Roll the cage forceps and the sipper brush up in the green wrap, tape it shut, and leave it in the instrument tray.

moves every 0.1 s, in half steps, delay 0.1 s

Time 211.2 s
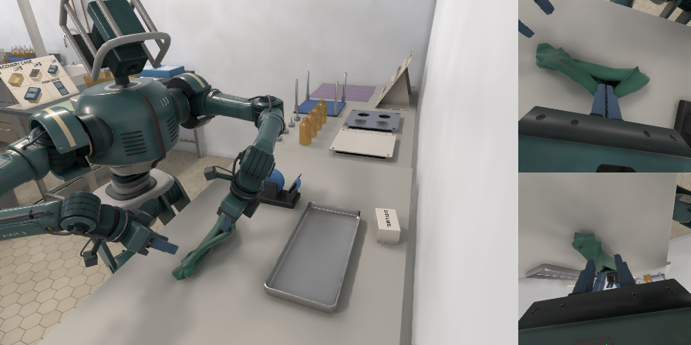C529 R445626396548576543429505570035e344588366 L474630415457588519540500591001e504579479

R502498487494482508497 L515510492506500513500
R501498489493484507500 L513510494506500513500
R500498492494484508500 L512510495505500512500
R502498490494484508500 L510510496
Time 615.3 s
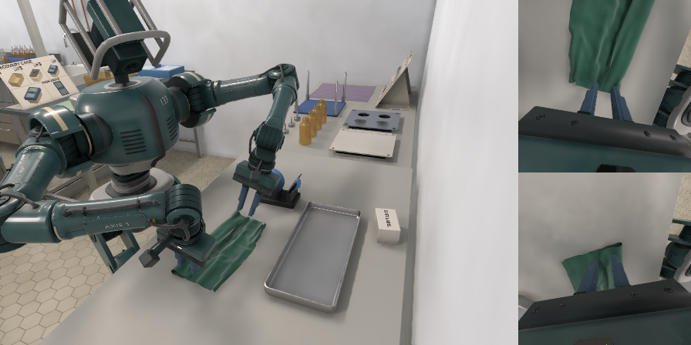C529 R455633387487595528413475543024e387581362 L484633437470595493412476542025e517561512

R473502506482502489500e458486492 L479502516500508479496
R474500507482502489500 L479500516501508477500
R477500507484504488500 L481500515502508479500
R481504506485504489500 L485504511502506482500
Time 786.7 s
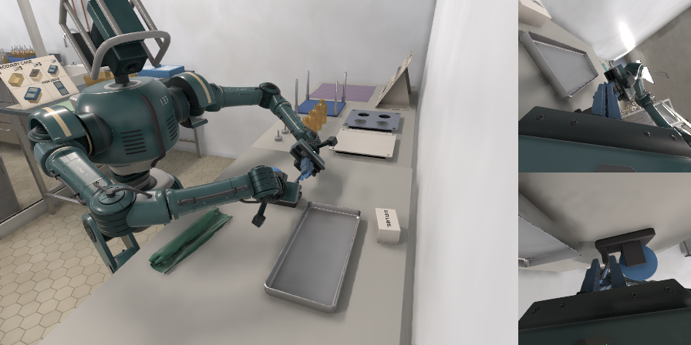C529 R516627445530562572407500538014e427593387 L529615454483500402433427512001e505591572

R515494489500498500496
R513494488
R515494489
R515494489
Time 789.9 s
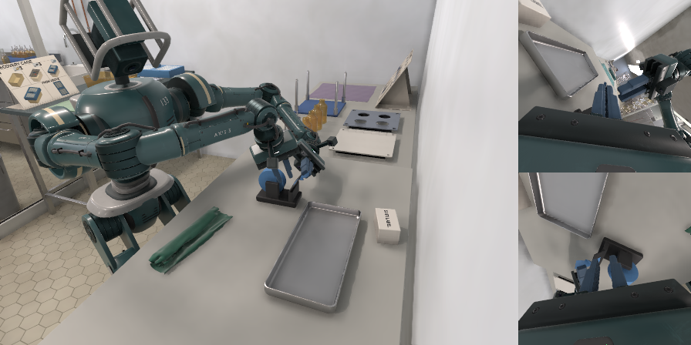C529 R513613447527593523409533476019e434565396 L529615454483500402433427512001e505591572

R496496514472482487500
R496496514471482489500
R497496511472484490500
R497494511474484489503
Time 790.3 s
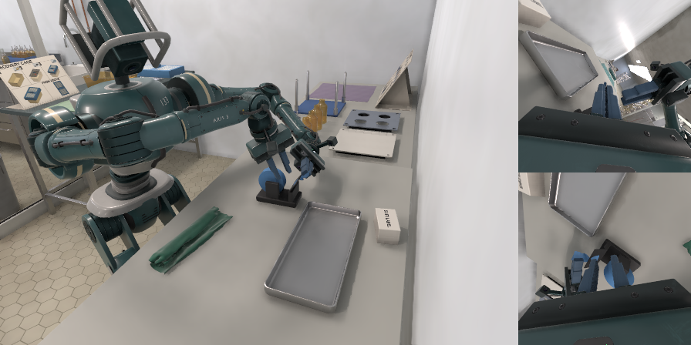C529 R513612450532594510415534460023e435560399 L529615454483500402433427512001e505591572

R498498513474482489500e503470521
R499500514472482487500
R499502514474484489500
R499502514474484489503
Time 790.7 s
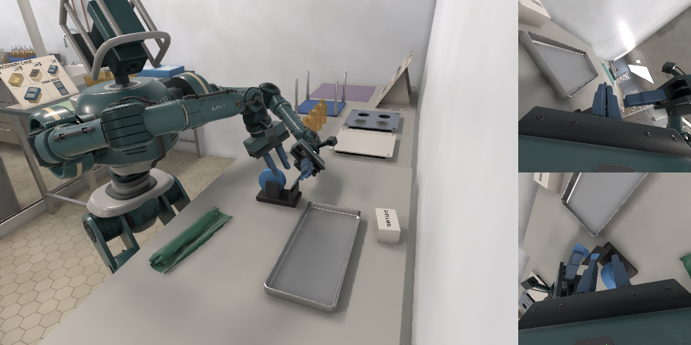C529 R513611452540592496423531444026e436554404 L529615454483500402433427512001e505591572

R501500513474484489500
R502500517474482489500
R502500514474482489500
R501502516474484489500
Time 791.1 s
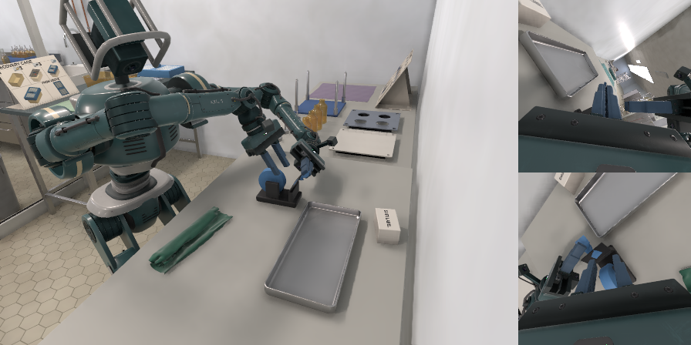C529 R513612455548586485433525430029e437551409 L529615454483500402433427512001e505591572

R502504511475484487500
R502506511476484489504
R502504509478484490500
R502504509478484490505
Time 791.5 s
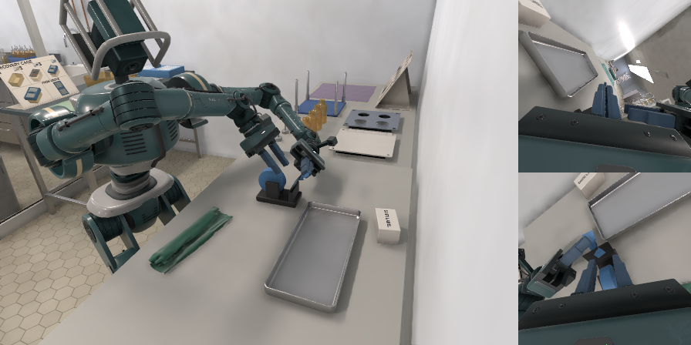C529 R513612458557578476444516419033e438548414 L529615454483500402433427512001e505591572

R502504509476484489500
R502506509476486489500
R504506510476486489500e503488530
R504508510479486492500
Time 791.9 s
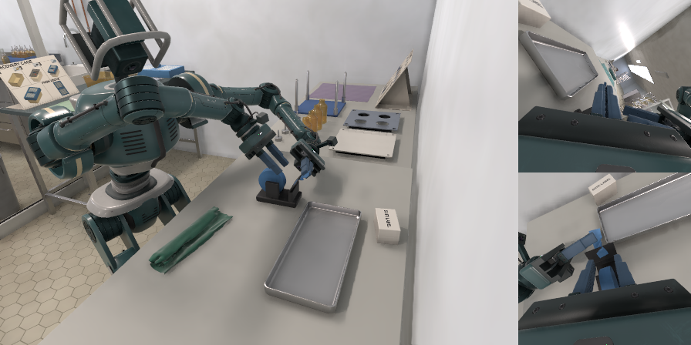C529 R514613460566569470454506411034e439546419 L529615454483500402433427512001e506591572

R505512506487490495500
R508516500494496497504e510520499
R510518496e512530492
R510518496e510528491
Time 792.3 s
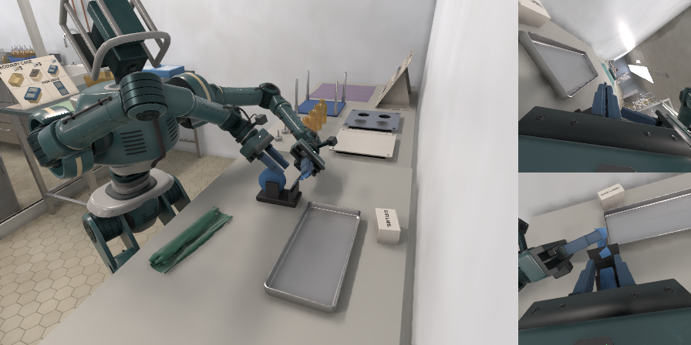C529 R515616461570564469459500409038e440549420 L529615454483500402433427512001e505591572

R506512497e506518495
hold
hold
R500500500500500500503
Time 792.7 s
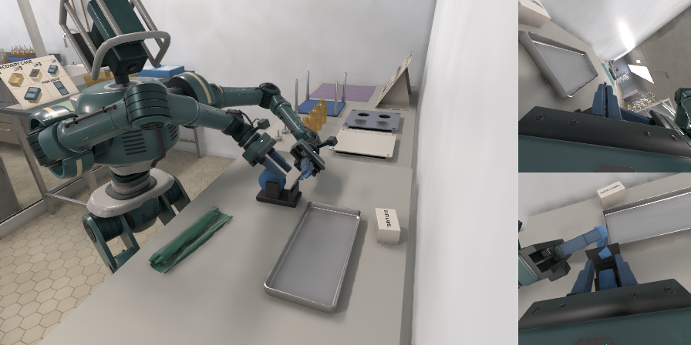C529 R516618460570564469459500409038e441552420 L529615454483500402433427512001e506591572

hold
R500500500
hold
R500500500500500500503
R500500500500500500497
R500500500499498501493
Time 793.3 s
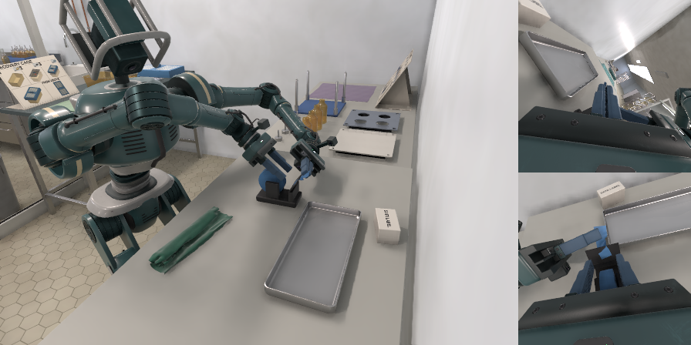C529 R516618460570564469459500409036e441552420 L529615454483500402433427512001e506591572

R504502499494494503500e502512493
R507504496488490505500e505522490
R509508495487488506500e505518493
R510506496487488506500
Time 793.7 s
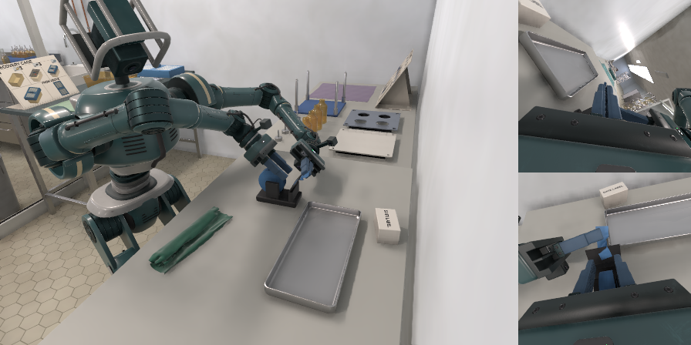C529 R518619460570564469465493407034e442555419 L529615454483500402433427512001e505591572

R510506496487486506500
R510506496487486506503e503510497
R509508495490492504500e503520492
R506508495496498501495e505524490
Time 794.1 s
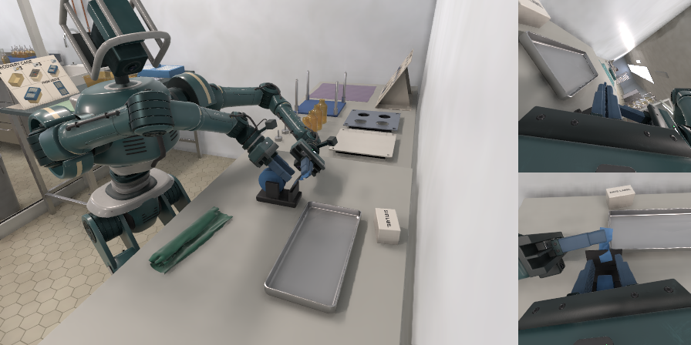C529 R520620459570564469474483405037e442557418 L529615454483500402433427512001e506591572

R507508496
R509506495
R507508496
R506506497
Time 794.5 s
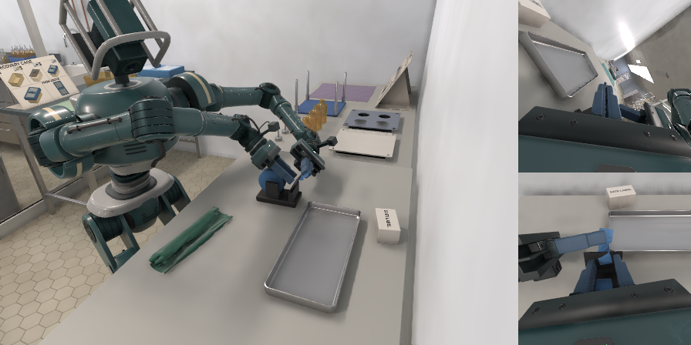C529 R521622458570564469473482405033e443559418 L529615454483500402433427512001e505591572

R504504499
R501502499
hold
hold
hold
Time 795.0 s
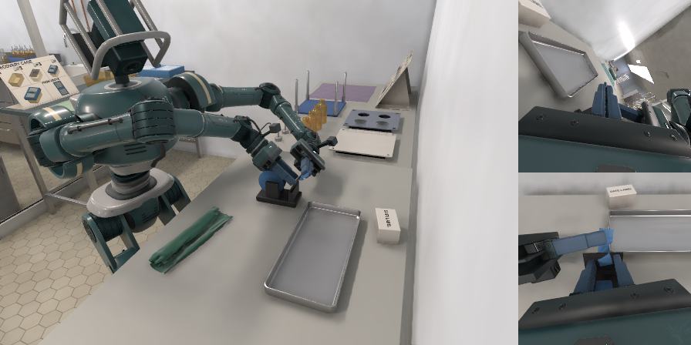C529 R522623458570564469474483405033e443560418 L529615454483500402433427512001e506591572

R501500499
R502502496
R503502494
hold
hold
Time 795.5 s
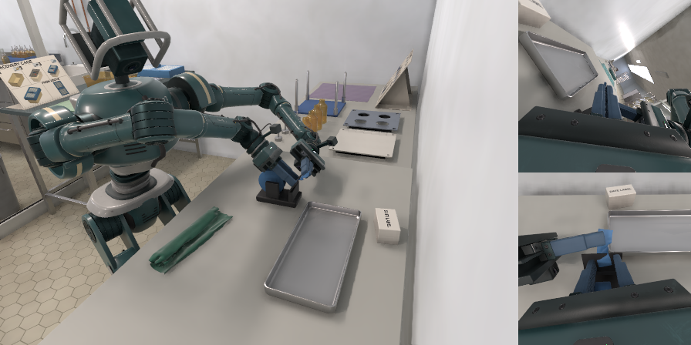C529 R522623457570564469474483405033e443560417 L529615454483500402433427512001e506591572

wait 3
R500500500500500500497
hold
R500500500500500500497
hold
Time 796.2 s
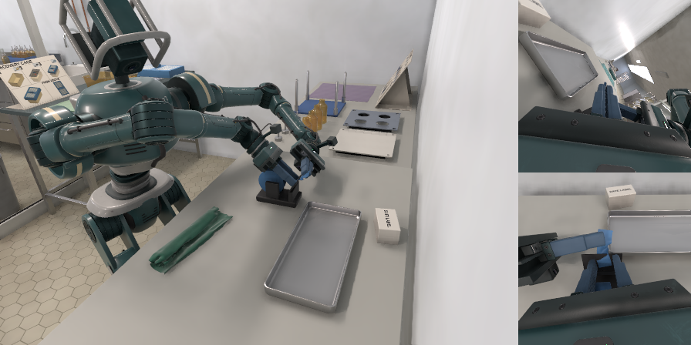C529 R522623457570564469474483405027e443560417 L529615454483500402433427512001e506591572

R500500500500500500497
hold
hold
R500500497500500500497
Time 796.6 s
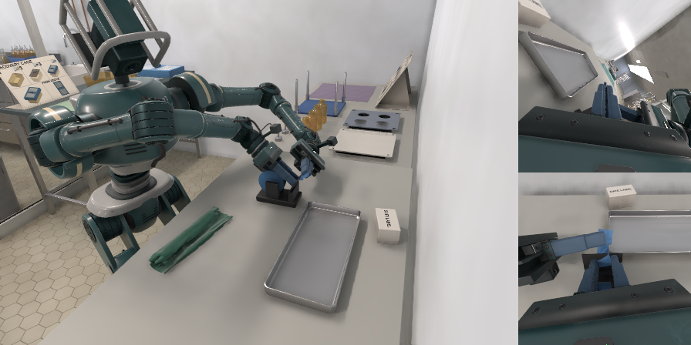C529 R522623458570564469474483405024e443560417 L529615454483500402433427512001e506591572

hold
hold
R500502500
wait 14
R500500500500500500497
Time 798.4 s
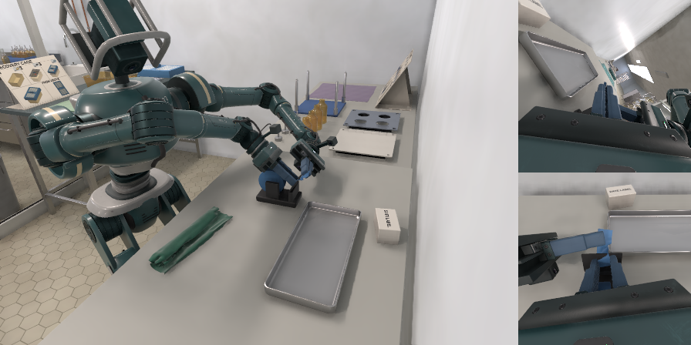C529 R522623457570564469474483405021e443560417 L529615454483500402433427512001e506591572

hold
hold
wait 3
R501500499500500500497
R501500499500500500496
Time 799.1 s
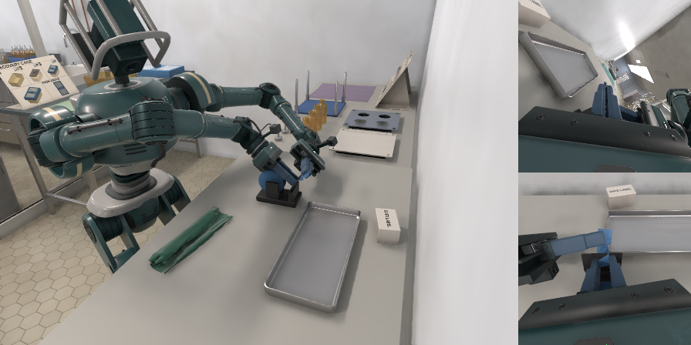C529 R522623457570564469474483405015e443560417 L529615454483500402433427512001e506591572

hold
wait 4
R500500500500500500505
hold
R503500500500500500497 L501496499
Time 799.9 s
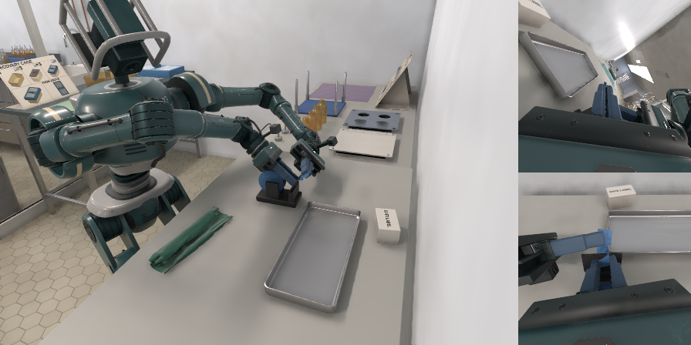C529 R522623457570564469474483405019e443560417 L529615454483500402433427512001e506591572

R503498500 L503496497
R503498497
R503498497 L504496496
R503496497 L503494497
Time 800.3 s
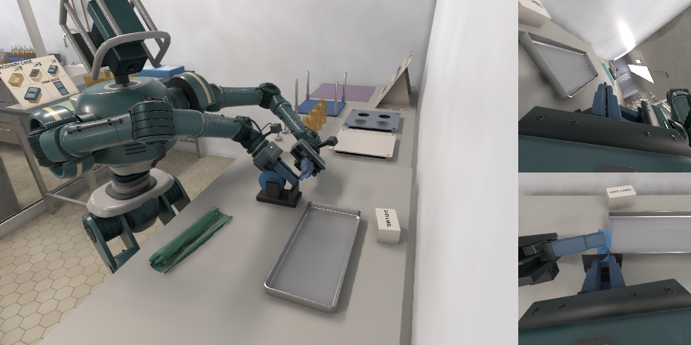C529 R522622457570564469474483405016e443560417 L530615454482500402433427512001e506591572

L503492497
R503498500 L504492496
hold
R500500500
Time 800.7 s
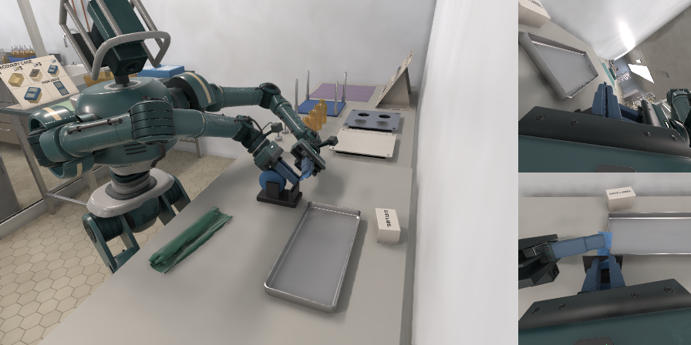C529 R523622457570564469473483405016e443560417 L530615454482500402433427512001e506591571

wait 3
R500500500500500500509
R500498500500500500518 L501496499
R499498501
L501498499
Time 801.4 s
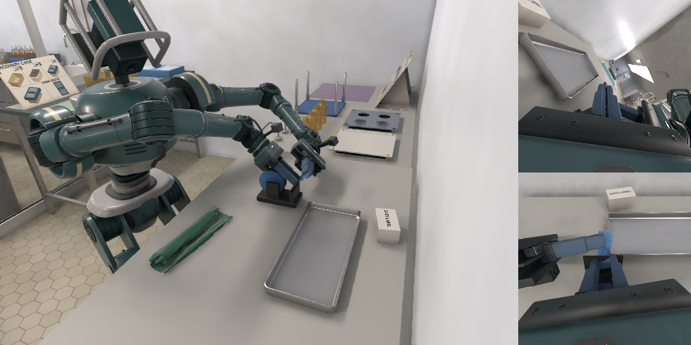C529 R523622457570564469474483405030e443559417 L530615454482500402433427512001e506591571

R497502500
R497504500 L500498500
R496506501 L499498501
R497504503
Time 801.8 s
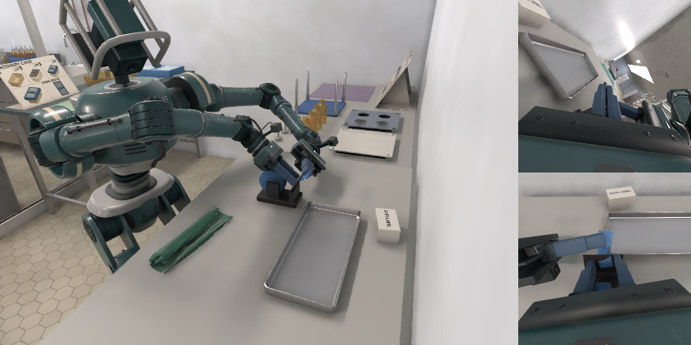C529 R522622457570564469473483405034e443560417 L529615454483500402433427512001e506591572

R500504503 L500500500
hold
hold
hold
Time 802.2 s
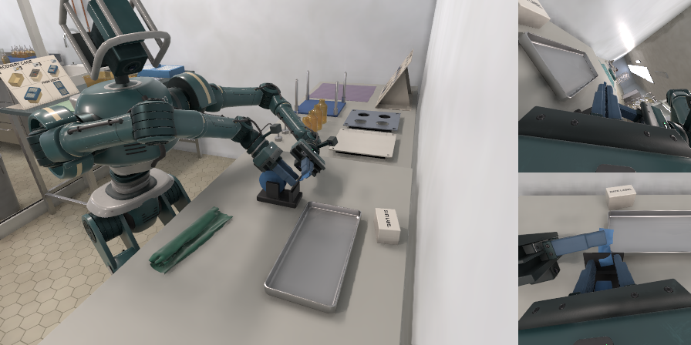C529 R522623457570564469474483405034e443560418 L529615454483500402433427512001e506591572

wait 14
R501500499
R503502497
hold
hold
hold
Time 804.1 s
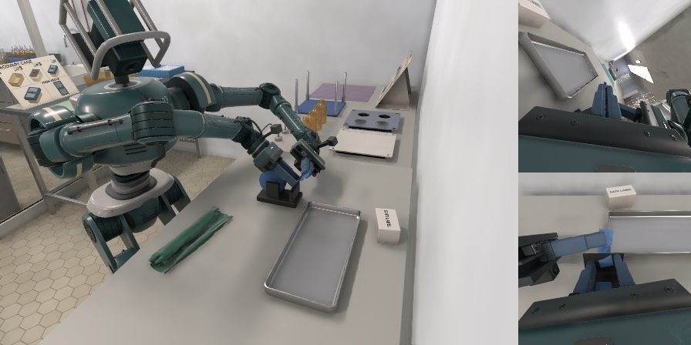C529 R523623457570564468473482405034e443560418 L529615454483500402433427512001e506591572

R501502499
R504502499
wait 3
R504502499500500500494
hold
R504502502503498500496
hold
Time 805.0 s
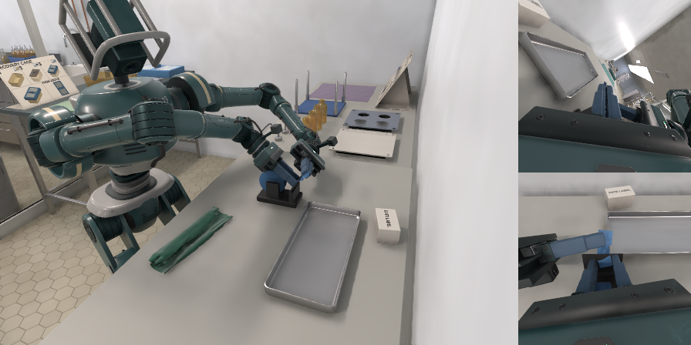C529 R523623457570564468473483405026e443560418 L529615454483500402433427512001e506591572

hold
hold
R503502500500500500496
hold
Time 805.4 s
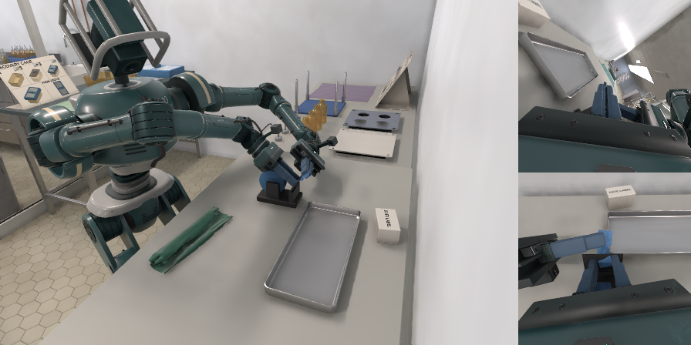C529 R523623457570564469473483405023e443560417 L529615454483500402433427512001e506591572

R501502501500498500495
hold
R503502500
hold
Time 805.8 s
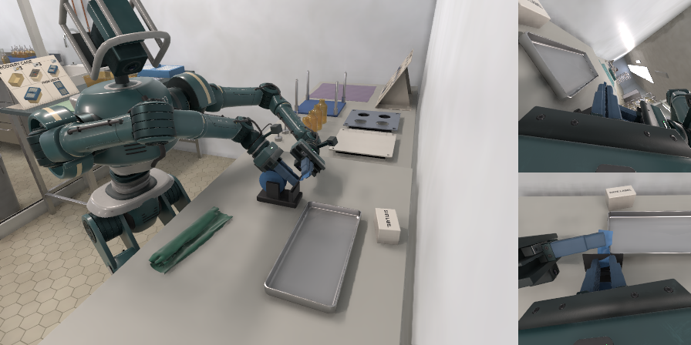C529 R523623457570564469474483405018e443560417 L529615454483500402433427512001e506591572

hold
hold
R503502500500500500508
hold
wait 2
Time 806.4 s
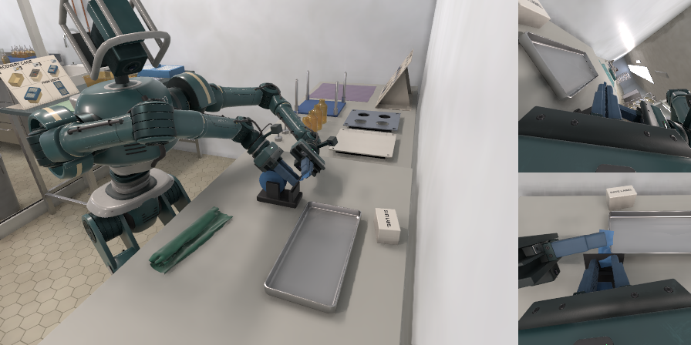C529 R523623458570564469474483405026e443560418 L529615454483500402433427512001e506591572

R500502497500500500508
hold
hold
hold
